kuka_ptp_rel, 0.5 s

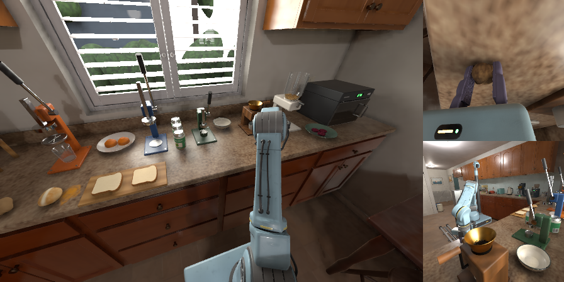R joints 24 47 -19 75 -4 72 -11, 567 -349 14, 1 0 -100, 81 58 1, 29. Torso joints 480. Camera 23 158 569, 77 -24 -59, -30 -95 0

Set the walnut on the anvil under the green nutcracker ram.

PTP_REL {A1 0.62, A2 -2.56, A3 0.65, A4 -2.72, A5 -0.57, A6 7.01, A7 -0.55}
GRIP(0.0)
